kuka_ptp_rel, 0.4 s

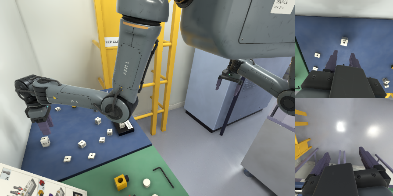R joints -20 8 5 125 32 -108 27, 300 -340 160, 0 0 -100, -87 -50 0, 94. L joints 5 7 59 87 -2 -96 37, 275 623 91, 0 0 -100, 100 6 0, 40. Torso joints 631. Base. Camera -308 348 538, 83 -26 -50, -28 -96 3

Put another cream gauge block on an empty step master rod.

L: PTP_REL {A1 1.39, A2 3.13, A3 2.34, A4 -6.59, A5 -0.97, A6 2.92, A7 -2.66}
